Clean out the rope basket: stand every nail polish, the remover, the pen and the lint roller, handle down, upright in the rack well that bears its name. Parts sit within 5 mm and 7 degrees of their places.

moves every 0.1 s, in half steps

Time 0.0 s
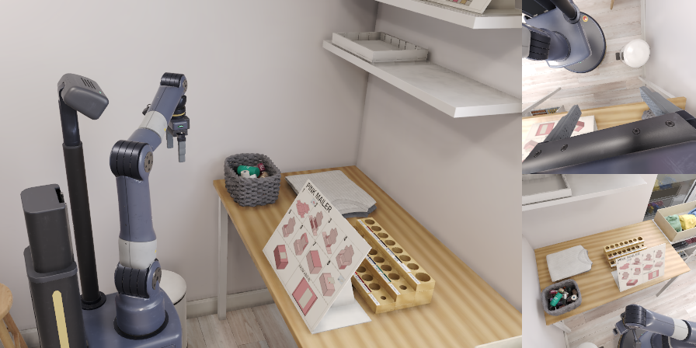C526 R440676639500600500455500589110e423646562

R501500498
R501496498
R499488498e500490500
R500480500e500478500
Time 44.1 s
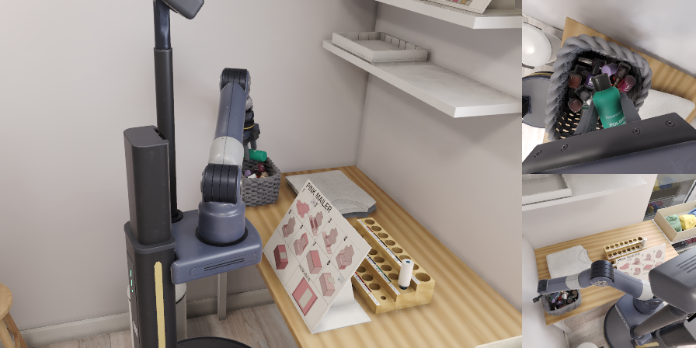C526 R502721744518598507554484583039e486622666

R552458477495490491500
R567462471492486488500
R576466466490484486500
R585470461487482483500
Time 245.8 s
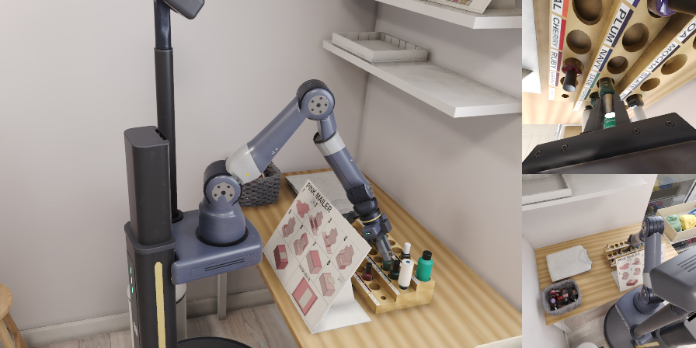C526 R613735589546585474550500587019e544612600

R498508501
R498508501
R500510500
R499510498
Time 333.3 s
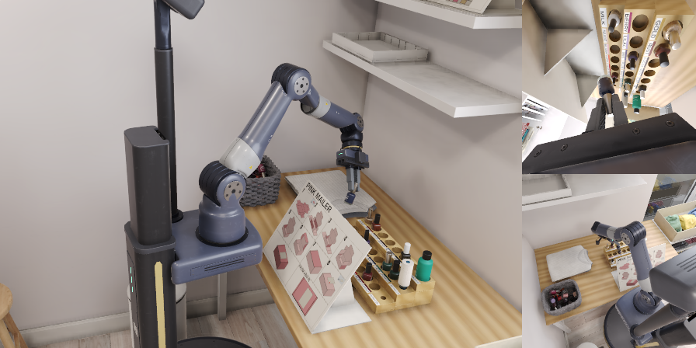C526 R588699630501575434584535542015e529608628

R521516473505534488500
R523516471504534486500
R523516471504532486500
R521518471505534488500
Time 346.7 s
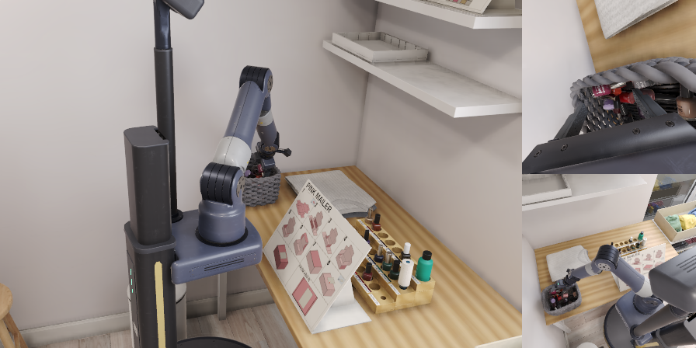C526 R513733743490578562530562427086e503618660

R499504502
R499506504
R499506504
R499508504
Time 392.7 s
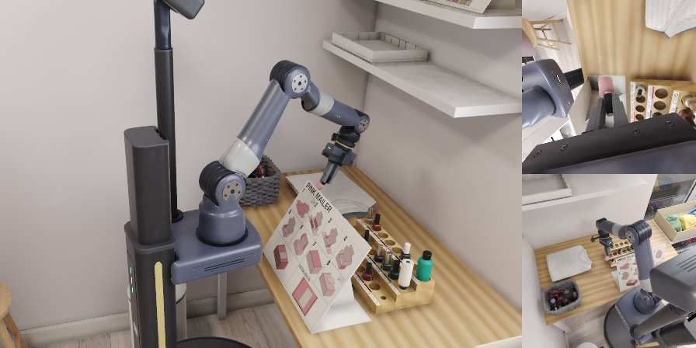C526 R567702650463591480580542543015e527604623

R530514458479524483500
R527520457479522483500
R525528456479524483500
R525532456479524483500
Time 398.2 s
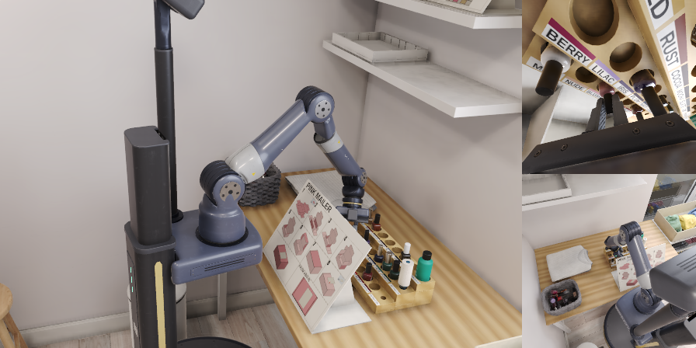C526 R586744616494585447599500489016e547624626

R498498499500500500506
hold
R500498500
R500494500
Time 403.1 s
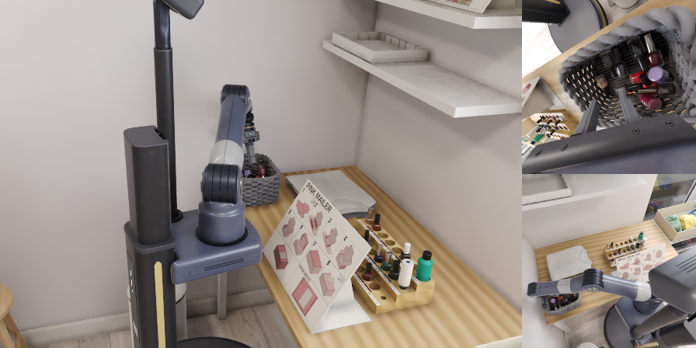C526 R502725734521591464480540589039e486638676

R467544507499488504500
R480546504501492502500
R491548498
R498550499
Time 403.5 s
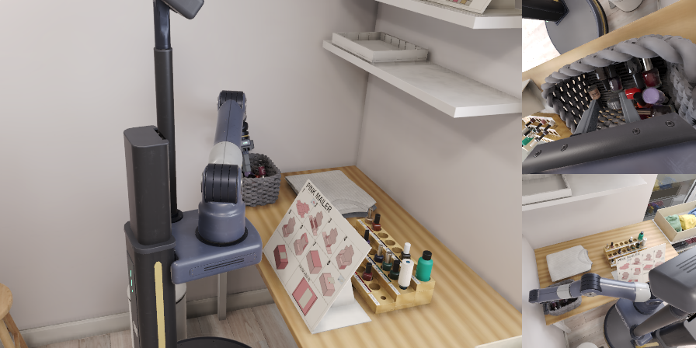C526 R498736735522591464475541588039e483645679

R499546498
R501538498
R501526498
R499516498
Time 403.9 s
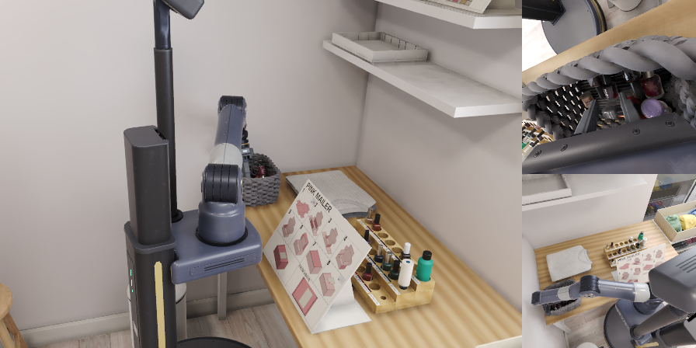C526 R498744735522591464475541588039e483650681

R500506500
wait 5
R501498498
hold
hold
hold
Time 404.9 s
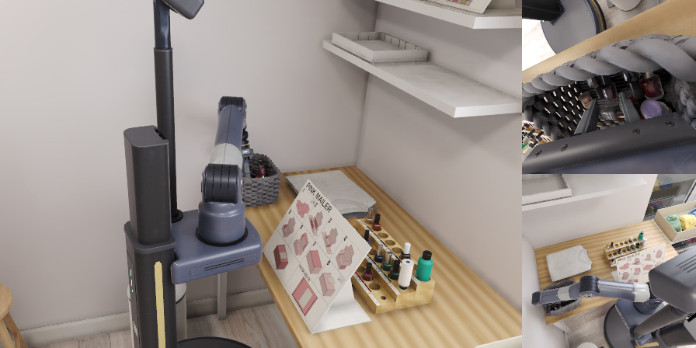C526 R498744735522591464475540588039e483651681

R499498496500498500500
R499500496
R501504496500496500500
R500508494501494502500
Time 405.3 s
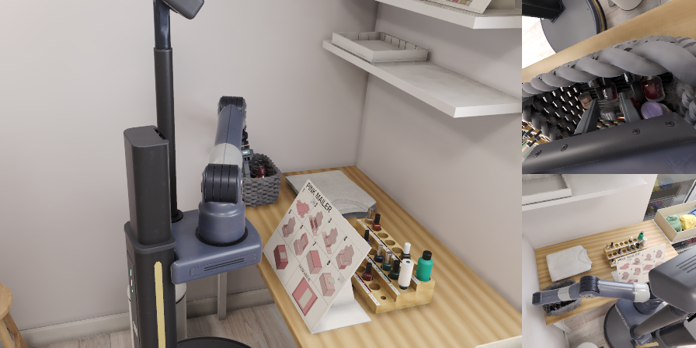C526 R498745734522591465473540587039e483650681

R500508494501492502500
R500508494500492500500
R500510494500492500500
R500510494500494500500
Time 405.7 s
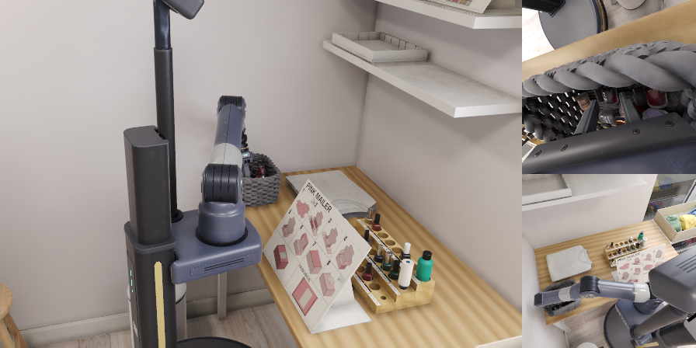C526 R498748733524591466467540585039e483650681

R500508494500494500500
R500508494
R500508494501498502500
R500508494501498502500
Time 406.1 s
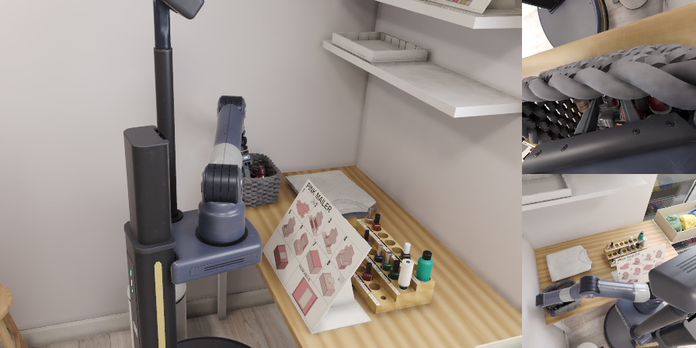C526 R498749733524591467465540585039e483650681

R503508495
R503508495
R503508495
R503506495
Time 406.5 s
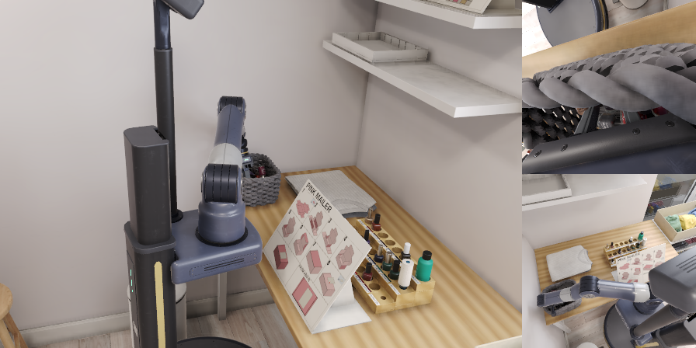C526 R499752732524591467464540584039e483650681

R503508495
R503508495
R501506496
R501502496
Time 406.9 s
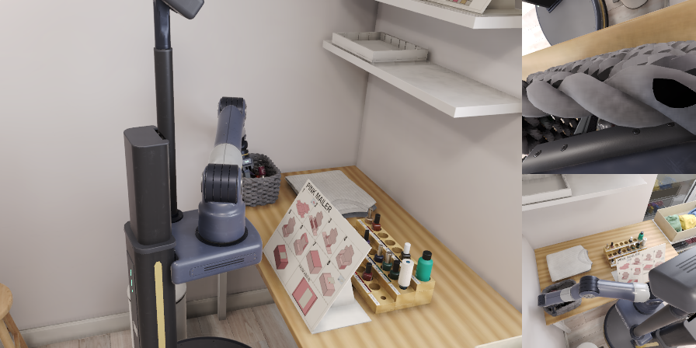C526 R499753731524591467464540584039e483651681

hold
hold
R499500498500500500495
hold
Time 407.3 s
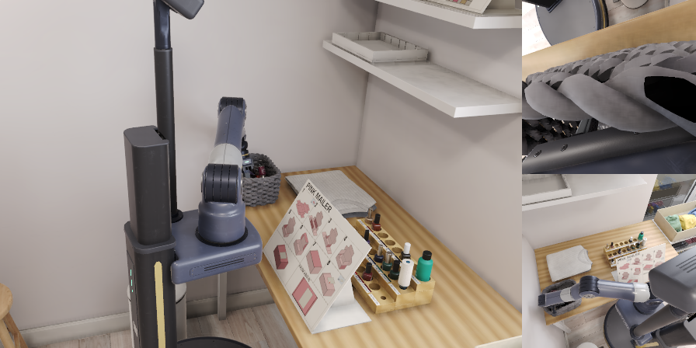C526 R499754731524591467464540584036e483651681

R499498498500500500495
hold
R501498498500500500495
hold
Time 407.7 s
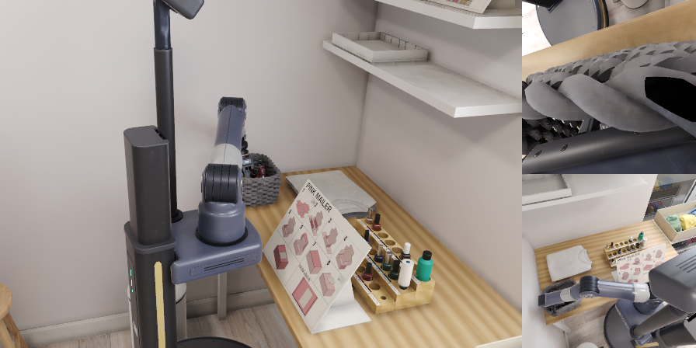C526 R499754731524591467464540584030e483651681

R501498498500500500495
hold
R499498498500500500504
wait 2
R499496498
R499492498
R501486498
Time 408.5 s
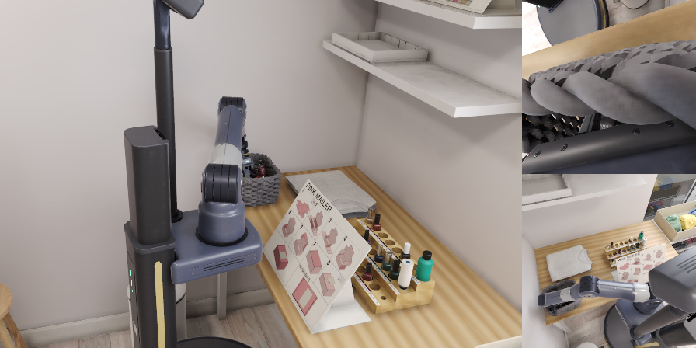C526 R499753731524591467464540584029e483651681

R501480498
R501474498
R503468497
R507458494
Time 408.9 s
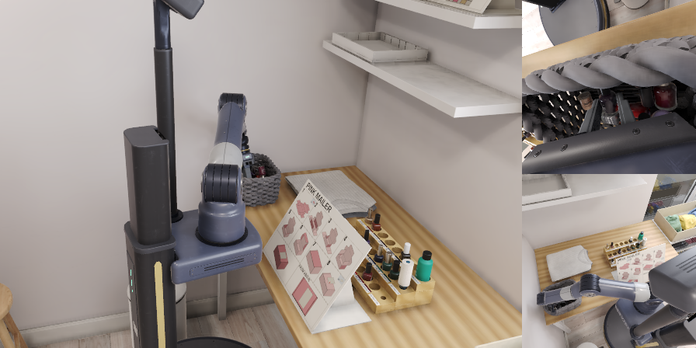C526 R500747731524591467464540584029e484647680

R508448491
R509440489
R511432488
R515432485502502499500
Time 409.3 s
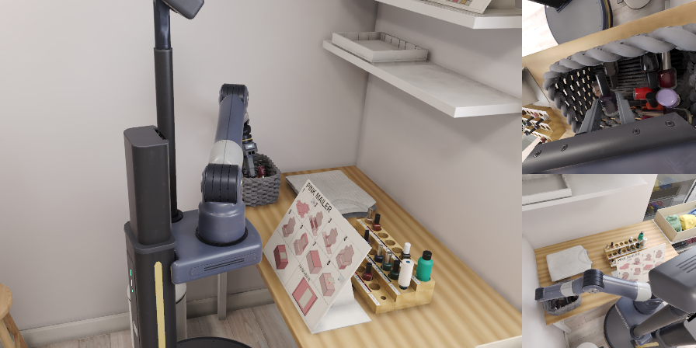C526 R502734729524591467465540585029e485638676

R518432484504504499500
R521438479508506498500
R523446473510508497500
R525458464513512496500
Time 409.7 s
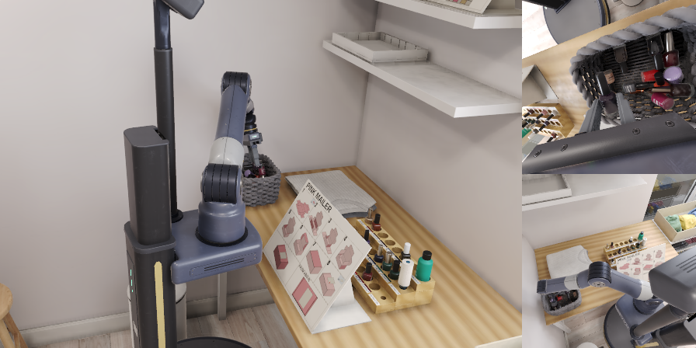C526 R507721724524593472470535589029e487625669

R529466456517514495500
R529470448519516495500
R525474441520518496500
R522482438520518498500
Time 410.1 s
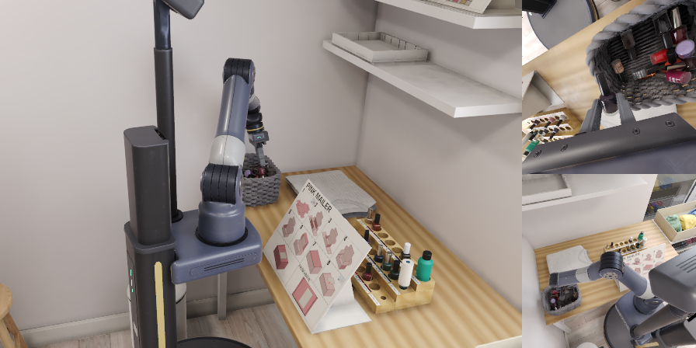C526 R513716712524596483483522596029e489611656

R519490434520516498500
R515504435518516499500
R512518438515516500500
R506536442513514502500
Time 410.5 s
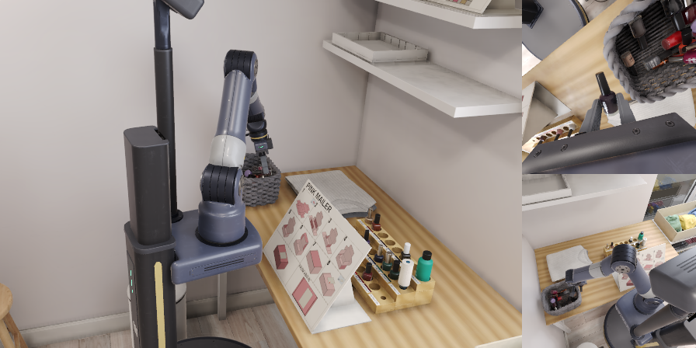C526 R516718699523597493494509599029e491602645

R503552443511514503500
R497566445507512504500
R493574448506512507500
R492574448506512507500
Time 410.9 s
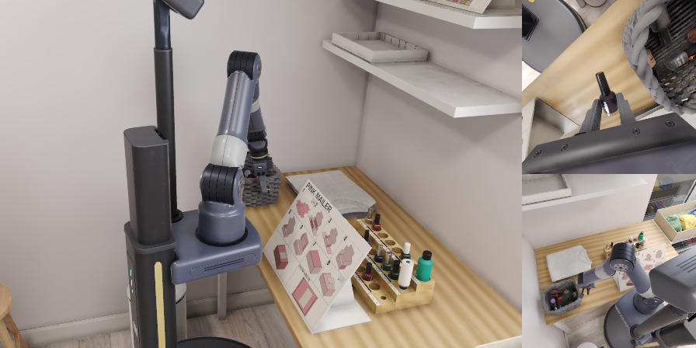C526 R515733688518598497504503600029e493603646

R491574446506512507500
R490564457504508507500
R492556471504506505500
R496544485
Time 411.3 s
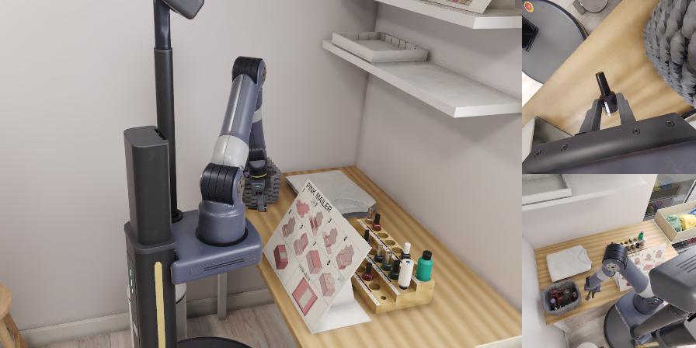C526 R513747680514599499510500600029e497609652

R498532492
R499520496
R499512498
hold
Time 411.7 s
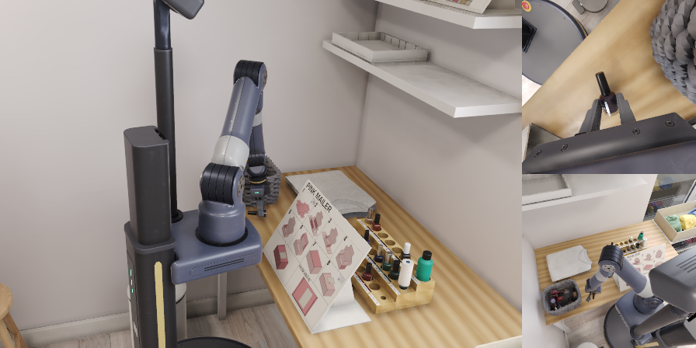C526 R513752680514599499510500600029e498613656

hold
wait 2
R501500498
R501502498
R499504498
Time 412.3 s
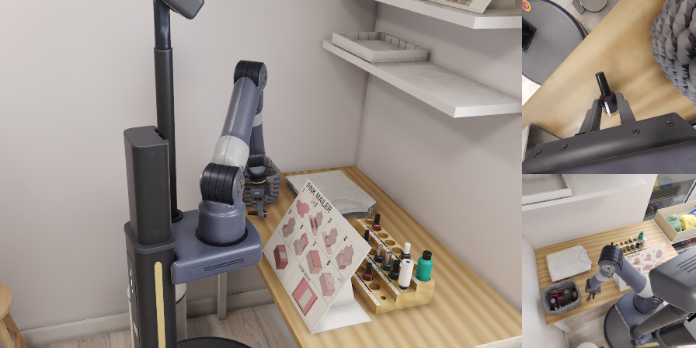C526 R513752679514599499510500600029e498613656

R499506498
R499508498
R499508498
R499508498
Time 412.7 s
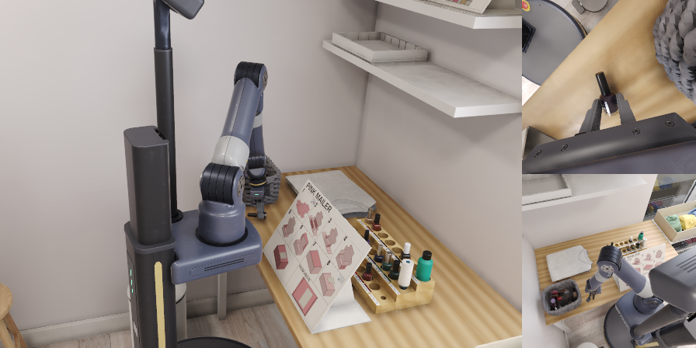C526 R513754679514599499510500600029e499614658

R501508498
R502510499
R500508500
R499506498
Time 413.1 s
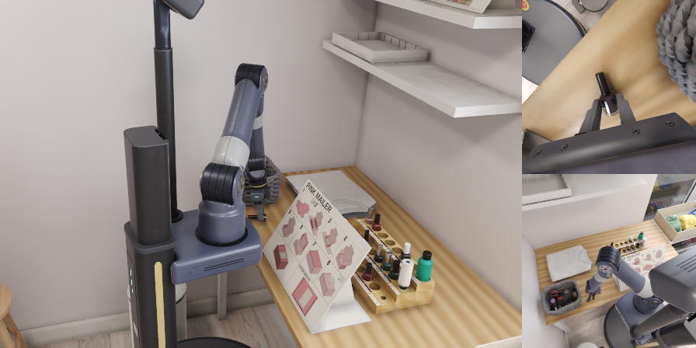C526 R513756679514599499510500600029e499616659

R499500498
hold
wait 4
R499500498500500500515
R499500498500500500514
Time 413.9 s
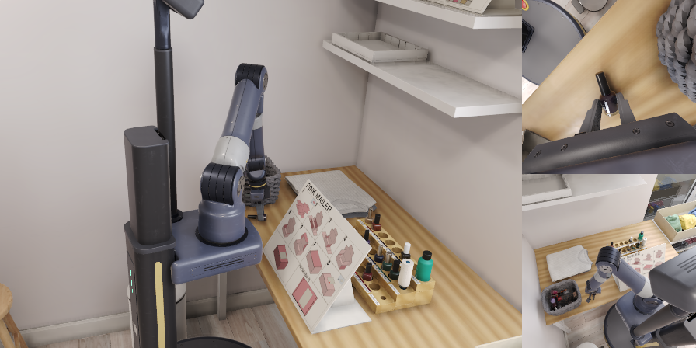C526 R513756679514599499510500600031e499616659

hold
hold
R501496498
R501492498
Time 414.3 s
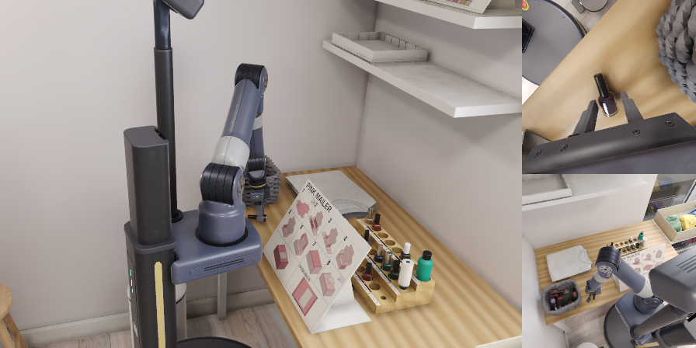C526 R513756679514599499510500600043e499616659

R499486498
R499476498
R499468498
R497464497499500498500
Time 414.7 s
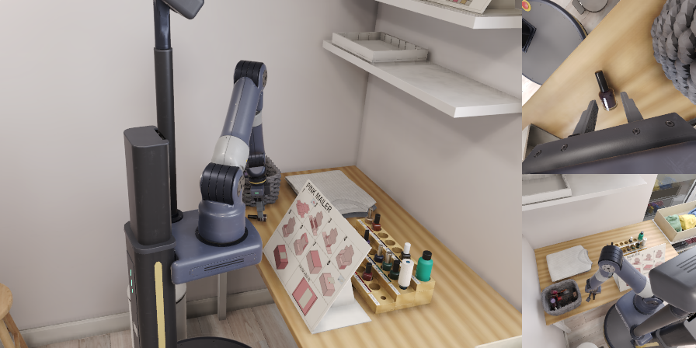C526 R513751679514599499510500600043e498612656

R495468497499500496503
R495476497498500492500
R494484500499500490494
R492490500500500485500
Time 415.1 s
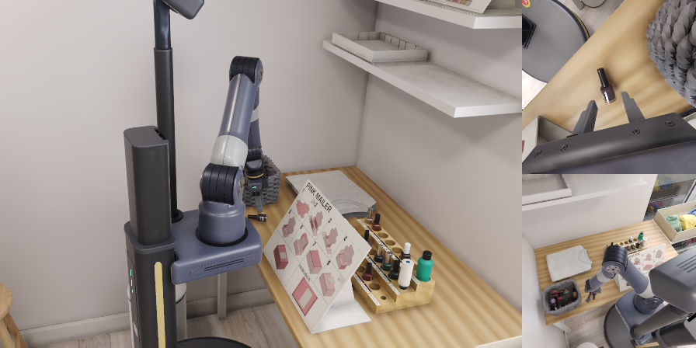C526 R512746679519598498510500600042e494608652

R492494500499500484497
R491496498499500482500
R489496497498500480500
R487496498495500476500
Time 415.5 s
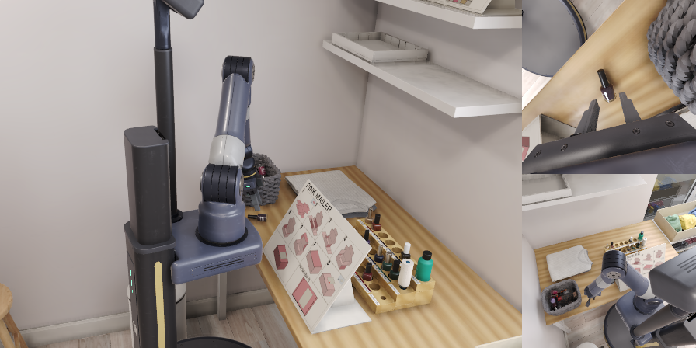C526 R510745679533594497510500600039e488609654

R485498498494500473497
R483502499496500470507
R481504499497500468500
R482506501499500467500
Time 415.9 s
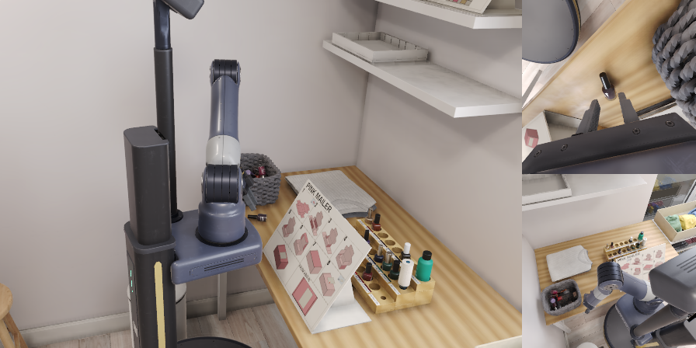C526 R506745679553584494510501600036e477614660

R480510504499500467500
R482510503499500469500
R485508500499500475500
R489506499498500484500
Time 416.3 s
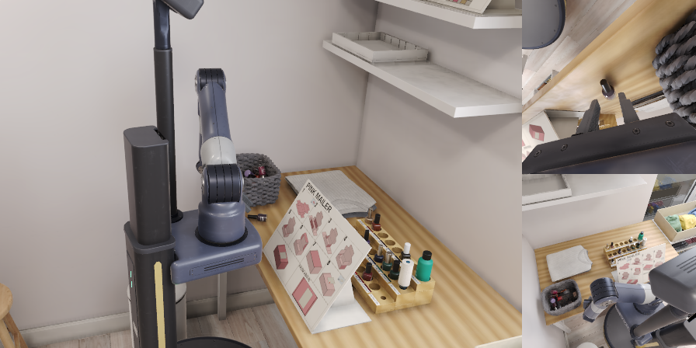C526 R502747680571570493510500599036e465623666

R494504500497500490500
hold
hold
hold
hold
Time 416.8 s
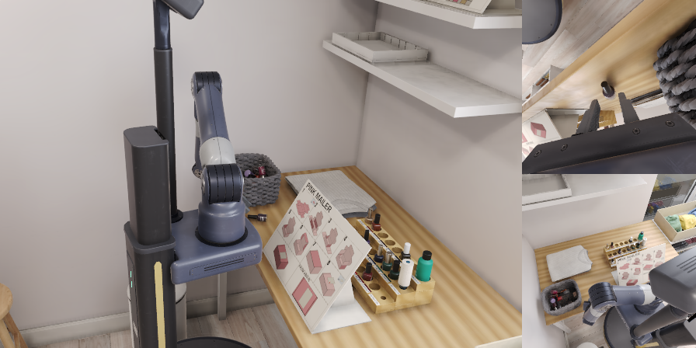C526 R501748680574567492510500599036e463626667

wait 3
R502500499
R504502499
R503506497502500499497
R505508496502500499507
